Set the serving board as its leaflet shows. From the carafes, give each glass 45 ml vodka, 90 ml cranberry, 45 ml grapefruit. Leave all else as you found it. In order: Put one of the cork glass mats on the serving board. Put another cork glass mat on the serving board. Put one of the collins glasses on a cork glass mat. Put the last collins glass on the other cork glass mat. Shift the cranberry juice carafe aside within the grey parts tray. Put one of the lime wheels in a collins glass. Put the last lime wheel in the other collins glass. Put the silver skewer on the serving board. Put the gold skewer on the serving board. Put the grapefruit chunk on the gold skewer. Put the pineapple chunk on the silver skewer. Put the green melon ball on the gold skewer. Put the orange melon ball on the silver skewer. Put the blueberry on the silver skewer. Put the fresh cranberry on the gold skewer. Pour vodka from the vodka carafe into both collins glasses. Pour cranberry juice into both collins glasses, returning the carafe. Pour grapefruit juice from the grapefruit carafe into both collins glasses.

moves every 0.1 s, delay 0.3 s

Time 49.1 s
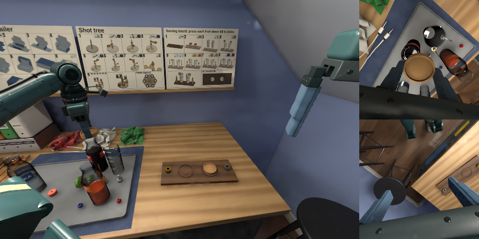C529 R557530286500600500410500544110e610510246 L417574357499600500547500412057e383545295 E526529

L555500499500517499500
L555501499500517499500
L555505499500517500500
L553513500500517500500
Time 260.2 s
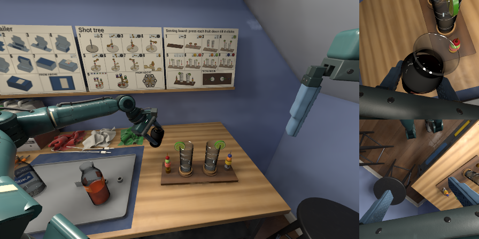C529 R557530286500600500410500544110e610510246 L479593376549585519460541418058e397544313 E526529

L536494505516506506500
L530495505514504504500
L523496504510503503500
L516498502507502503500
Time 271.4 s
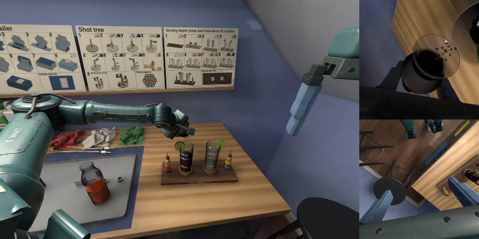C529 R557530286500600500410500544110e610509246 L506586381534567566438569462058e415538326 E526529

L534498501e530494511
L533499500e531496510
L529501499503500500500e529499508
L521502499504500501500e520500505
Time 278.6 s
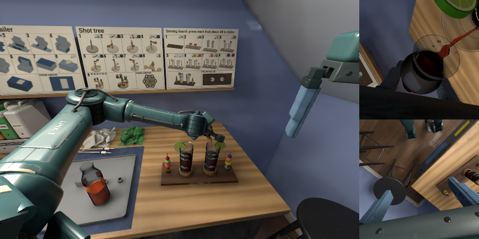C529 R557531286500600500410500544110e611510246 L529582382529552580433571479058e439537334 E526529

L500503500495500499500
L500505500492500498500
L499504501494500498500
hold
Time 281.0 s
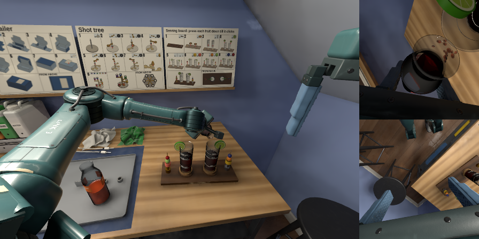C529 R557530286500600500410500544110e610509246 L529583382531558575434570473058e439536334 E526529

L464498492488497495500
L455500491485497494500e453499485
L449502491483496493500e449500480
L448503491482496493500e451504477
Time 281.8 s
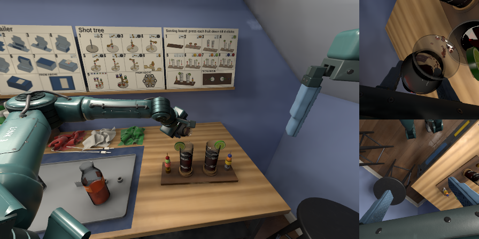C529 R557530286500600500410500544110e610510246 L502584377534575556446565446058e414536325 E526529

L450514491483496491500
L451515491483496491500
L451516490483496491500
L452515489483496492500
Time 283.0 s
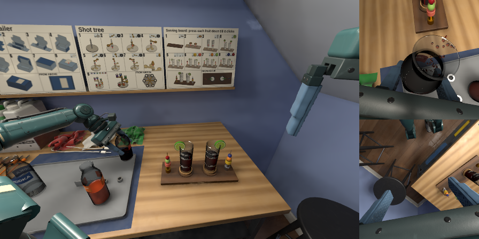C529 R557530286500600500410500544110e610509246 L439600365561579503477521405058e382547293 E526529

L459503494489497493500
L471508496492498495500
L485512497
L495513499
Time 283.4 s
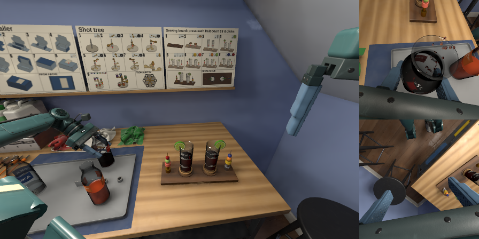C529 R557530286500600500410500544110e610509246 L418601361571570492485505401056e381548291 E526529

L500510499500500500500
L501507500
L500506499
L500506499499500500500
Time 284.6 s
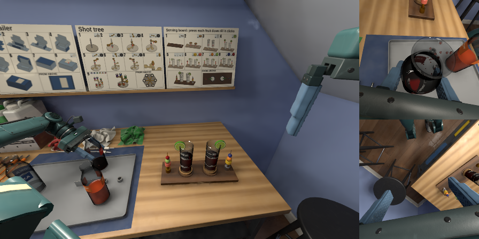C529 R557530286500600500410500544110e611509246 L413602360573567489486500401057e382548294 E526529

L546499509514505509500
L548498509516505509500
L547495509516505509500
L547493510516505509500
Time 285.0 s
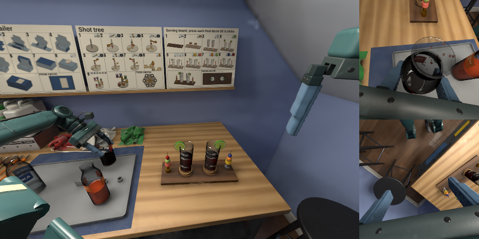C529 R557530286500600500410500544110e610509246 L425600363566575495480511403057e381547291 E526529

L545489510517504509500
L544486510517504509500
L543485510517505508500
L543485511517505508500e512494520
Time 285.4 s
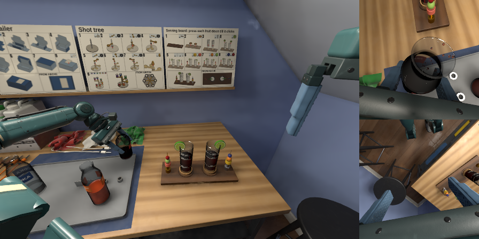C529 R557530286500600500410500544110e610509246 L445598367555583509471530409057e382547293 E526529

Re500498500 L543485511517505508500e515490523
L544485512517504508500
L543486513517504508500
L544489512517505508500
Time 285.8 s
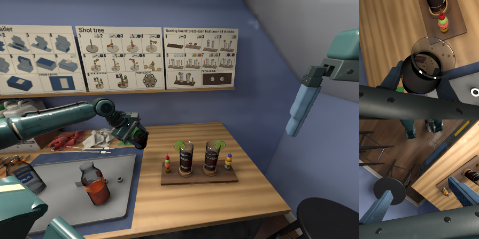C529 R556531286500600500410500544110e610510246 L463593371546585527461547421057e386546300 E526529

L545490511517505508500
L546493510517504507500
L545495511518504506500e532492526
L543497511517505506500
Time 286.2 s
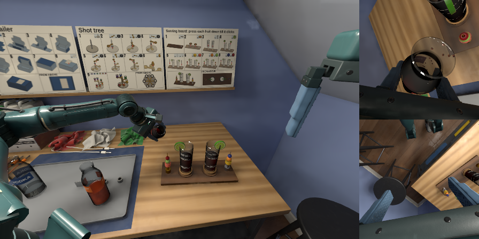C529 R557530286500600500410500544110e611510246 L481587376539581544450559437057e395542311 E526529

L535497509515504505500
L525499505512502505500
L512499503510501503500
L504499502507501502500
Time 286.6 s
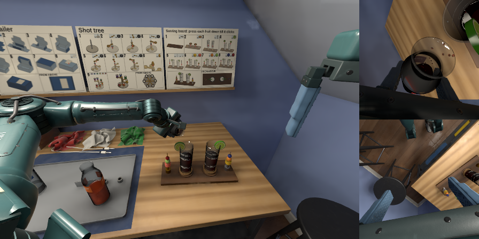C529 R557530286500600500410500544110e610510246 L500586381535571561440567456057e408539322 E526529

L500500501504500501500
L499500500503500501500
hold
hold
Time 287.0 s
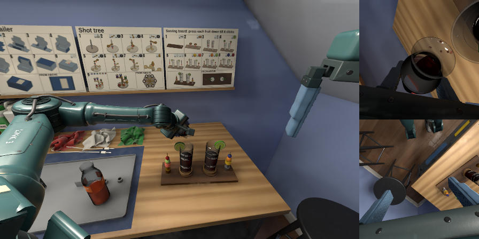C529 R557530286500600500410500544110e610510246 L505585382534565568437570465057e414539326 E526529

hold
hold
hold
hold
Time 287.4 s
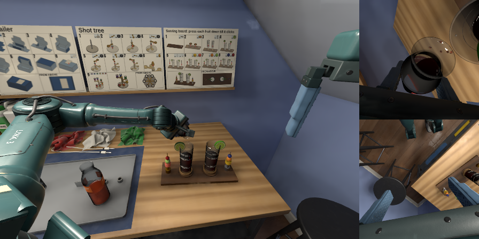C529 R557530286500600500410500544110e610510246 L505586382533564570437570466057e414540326 E526529

hold
hold
hold
hold
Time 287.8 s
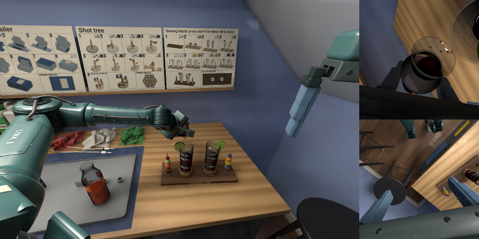C529 R557530286500600500410500544110e610510246 L505586382533564569437570466057e414540326 E526529

hold
hold
hold
L501495498505500502500
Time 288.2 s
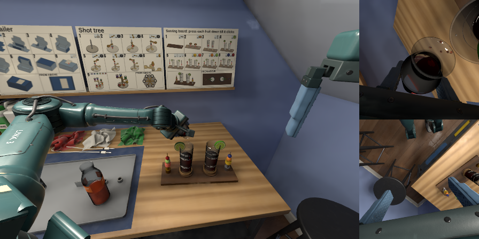C529 R557530286500600500410500544110e610510246 L505586382533564569437570466057e414540326 E526529

L501492496509500503500
L501491496510500503500
L500492497509500503500
L500493499508500503500
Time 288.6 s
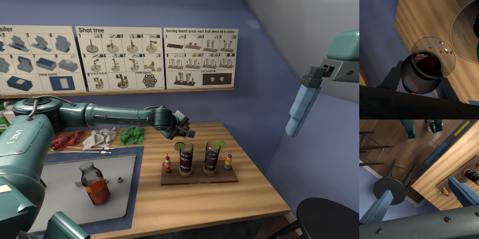C529 R557530286500600500410500544110e611510246 L505585381532561572436570469057e415540326 E526529

L500495499506500502500e503498501
L500497499504500501500e500497500
L499497499503500501500
L500498500
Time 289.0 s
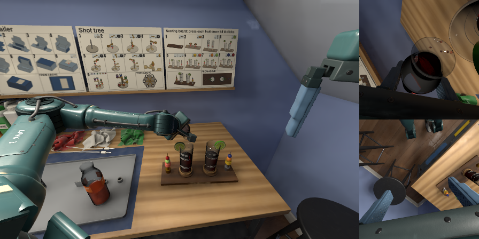C529 R557530286500600500410500544110e610510246 L505582381530553579433571478057e415540326 E526529

hold
hold
hold
hold
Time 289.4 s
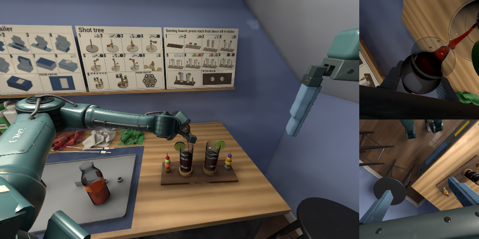C529 R557530286500600500410500544110e610509246 L505581380529551581432571480057e416539327 E526529

hold
hold
L499500499499500499500
L499503499496500499500
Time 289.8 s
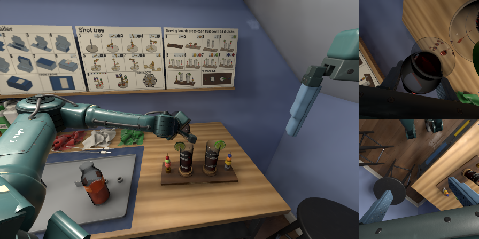C529 R557530286500600500410500544110e610509246 L505581381529551581432571480057e416539327 E526529

L499505500493500498500
L500504501494500498500
L500502500497500498500
L500500500499500499500
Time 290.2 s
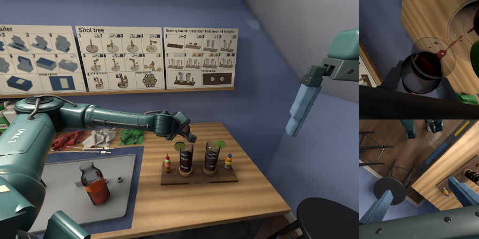C529 R557530286500600500410500544110e610509246 L505582380530554578433570477057e415539326 E526529

hold
L500499500
hold
hold
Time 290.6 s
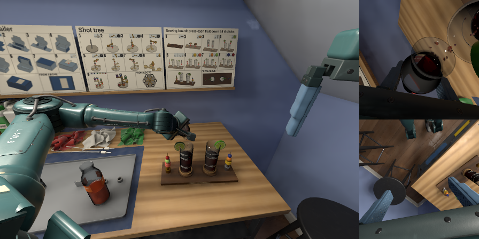C529 R557530286500600500410500544110e610509246 L505583381531558576435571473057e415539326 E526529

hold
hold
hold
hold
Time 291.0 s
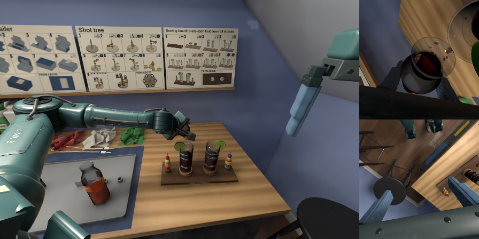C529 R557530286500600500410500544110e610509246 L505583381531557576435571473057e415539326 E526529

hold
hold
hold
hold
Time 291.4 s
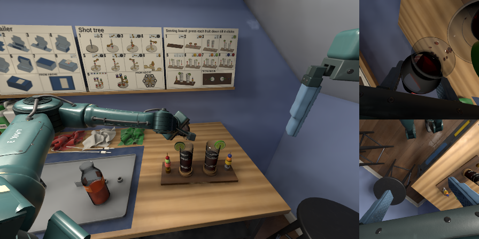C529 R557530286500600500410500544110e610509246 L505583381531558576434571473057e415539326 E526529

hold
hold
hold
L492498498497498499500
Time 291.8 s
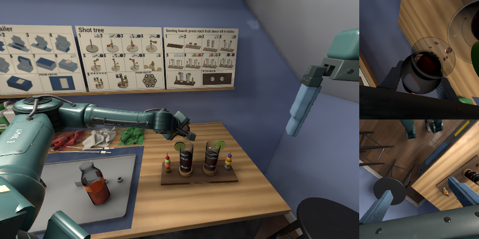C529 R557530286500600500410500544110e610509246 L505583381531558576434571473057e415539326 E526529

L483497496493496498500
L472498494488496496500
L464501492485496495500
L459502491484496493500
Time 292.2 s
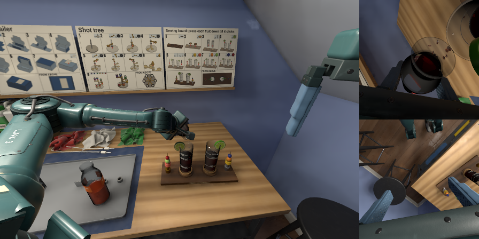C529 R557530286500600500410500544110e610509246 L503583380530560574436570470057e414539326 E526529

L459502491483496493500
L459504491483496493500
L459506492483496493500
L459509491483496493500
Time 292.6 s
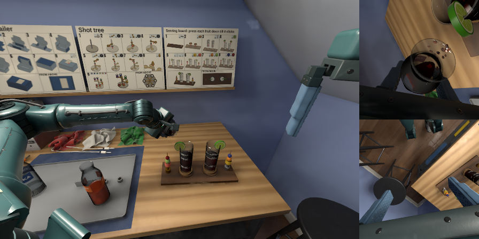C529 R557530286500600500410500544110e610509246 L488583377532572562444567451057e402540318 E526529

L460511491483496492500
L462512491484496492500
L463514491484496492500
L463514491484496492500
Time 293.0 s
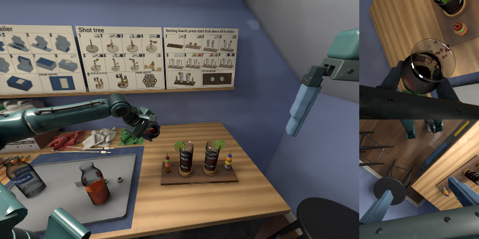C529 R557530286500600500410500544110e610509246 L471587373537582544453557432057e391543307 E526529

L462513491483496491500
L463513491483496491500
L463514491484496492500
L462513492484496492500
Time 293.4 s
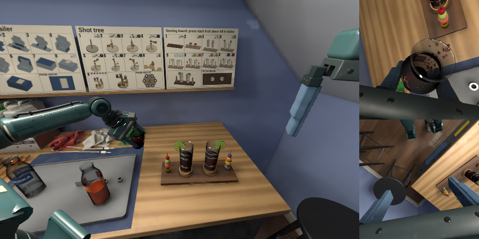C529 R557530286500600500410500544110e610509246 L455592370546585526464544418057e384546297 E526529

L460510492484495491500
L458507492484495491500
L457504491484495491500
L456501491485496490500
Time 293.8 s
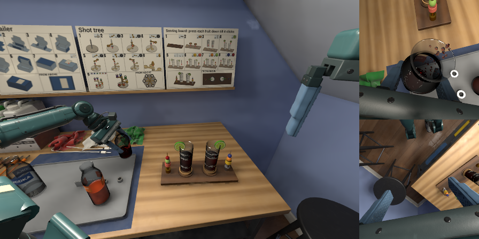C529 R557530286500600500410500544110e610509246 L439598366556583508474527407057e381547292 E526529

L457500491486496490500
L466503492489497492500
L477508494492498495500
L489513496496499498500
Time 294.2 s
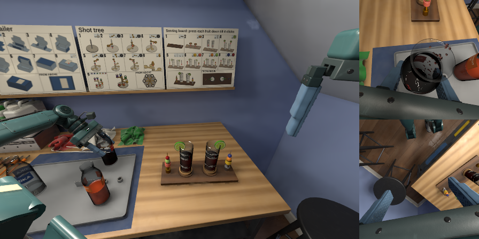C529 R557530286500600500410500544110e610509246 L421600363567574494483508402057e381547291 E526529

L496514498
L500511499
L500507500
hold
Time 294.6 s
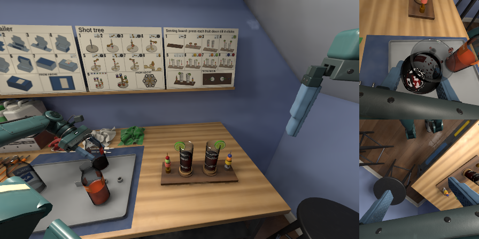C529 R557530286500600500410500544110e610509246 L413604360572569489486500401057e382548293 E526529

hold
hold
L500502500500500500519
hold
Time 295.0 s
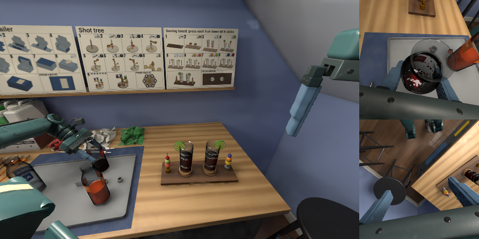C529 R557530286500600500410500544110e610509246 L413606361572569489486500401057e382548294 E526529

hold
hold
hold
hold
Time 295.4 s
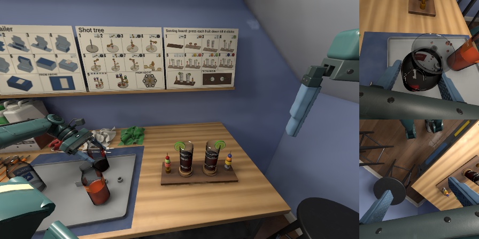C529 R557530286500600500410500544110e610509246 L413606360572569489486500401076e382548294 E526529

hold
hold
L486496501
L472492503
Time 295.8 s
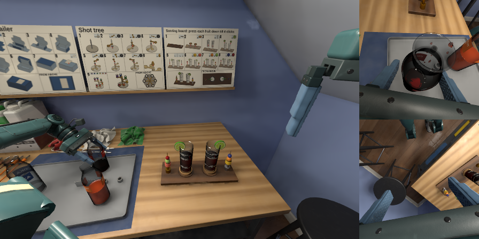C529 R557530286500600500410500544110e610509246 L413606360572569489486500401076e382548294 E526529

L464488503
L465484503
L479472497
L496458490
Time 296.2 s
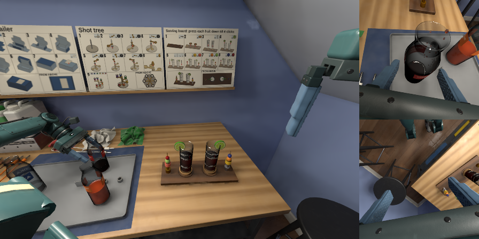C529 R557530286500600500410500544110e610509246 L405604361572569490486500401076e383548295 E526529

L506449485500500500500
L509448483499500499500
L511452480
L514457476
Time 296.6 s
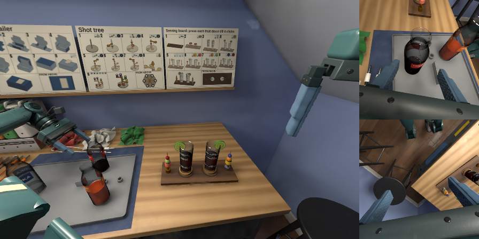C529 R557530286500600500410500544110e610509246 L399591359572569490486500401076e383547294 E526529

L518471466500500499500e490511467
L522489458e489515458
L522514460
L518534468
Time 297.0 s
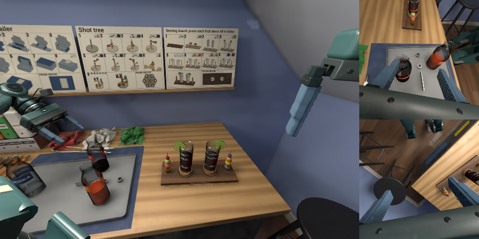C529 R557530286500600500410500544110e610509246 L404571350572569489486499401076e378547284 E526529

L513547478
L509552485
L506549489500500499500e500507487
L505542490500500499500
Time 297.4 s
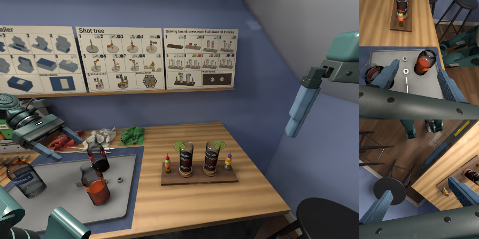C529 R557531286500600500410500544110e610510246 L412579335572568490486500401076e374553268 E526529

L504530492
L502520494
L501512496
L501508498
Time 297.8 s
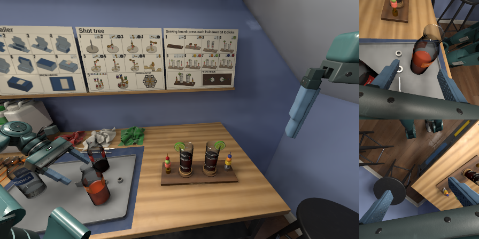C529 R557531286500600500410500544110e611510246 L414598330573567489486500401076e374556261 E526529

hold
L500501500
hold
hold
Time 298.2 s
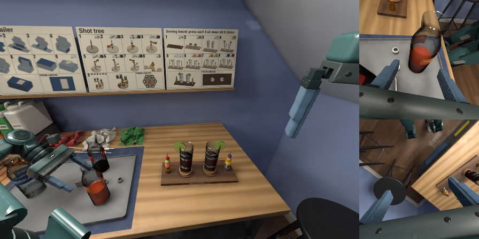C529 R557531286500600500410500544110e611510246 L415603329573567489486500401076e374556260 E526529

L512503497
L523506494
L527507493
L525506495
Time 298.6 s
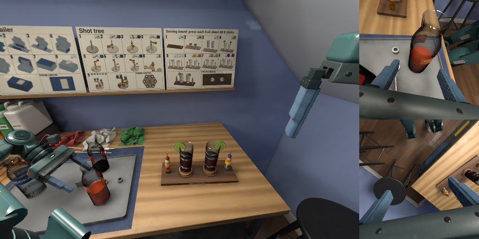C529 R557531286500600500410500544110e611510246 L415603329573567489486500401076e374556260 E526529

L521506496e500503500
L517505497e500503500
L512503499e500502500
L508502500
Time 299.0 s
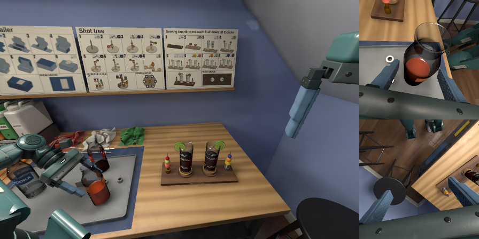C529 R557531286500600500410500544110e611510246 L426606326573567489486500401076e374556259 E526529

L505501500
hold
hold
L499500500500500500470
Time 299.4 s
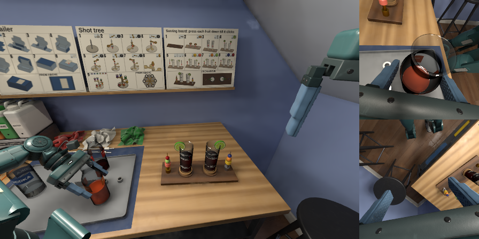C529 R556530286500600500410500544110e610509246 L431607326573567489486500401076e374556259 E526529

hold
hold
hold
hold
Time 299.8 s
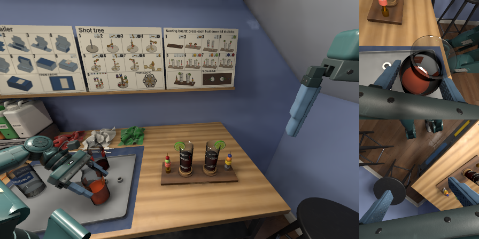C529 R557530286500600500410500544110e610509246 L431607326573567489486500401066e374556259 E526529

hold
L500499500
L500493499
L500486499
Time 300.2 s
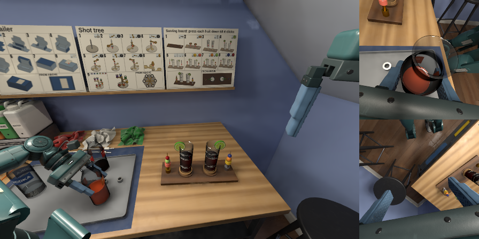C529 R557530286500600500410500544110e610509246 L431607326573567489486500401058e374556259 E526529

L501484500
L500486501
L500490500
L500493500
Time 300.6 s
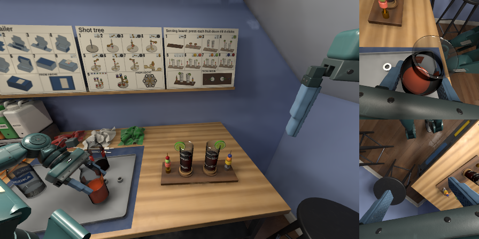C529 R557530286500600500410500544110e610509246 L431604325573567489486499401058e374555259 E526529

L500495500
hold
hold
hold
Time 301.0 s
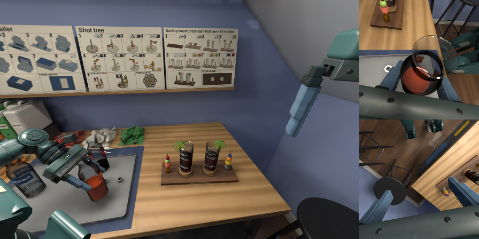C529 R557530286500600500410500544110e610509246 L431600326573567489486499401058e374555258 E526529

L507493505503501501500
L516486511506502504500
L525479518509504507500e501500521
L531476523512505508500
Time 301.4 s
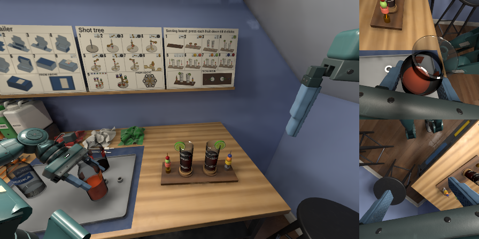C529 R557530286500600500410500544110e610509246 L431600326573567489486500401058e374555258 E526529

L535473527515505509500
L537474527515505509500
L538478528516505509500
L538483529516505509500
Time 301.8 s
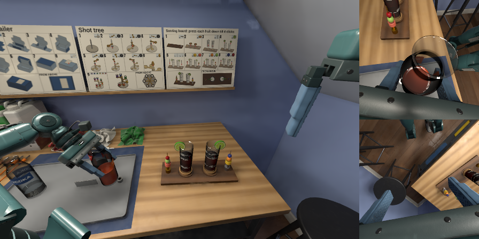C529 R557530286500600500410500544110e610509246 L442591334566575496480512403058e374554266 E526529

L538489529516505508500
L538494530516505508500
L539498531517505508500
L540498531517505508500
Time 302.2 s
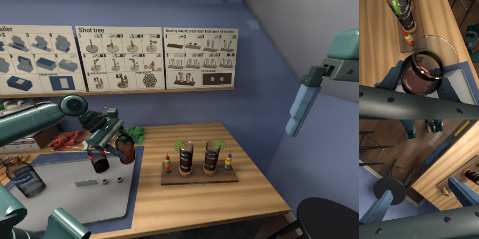C529 R557530286500600500410500544110e610509246 L458583346555583509470530410058e377549282 E526529

L539499531517504508500
L538500531517504508500e529489537
L538502531518505508500e531488535
L539504531518505507500
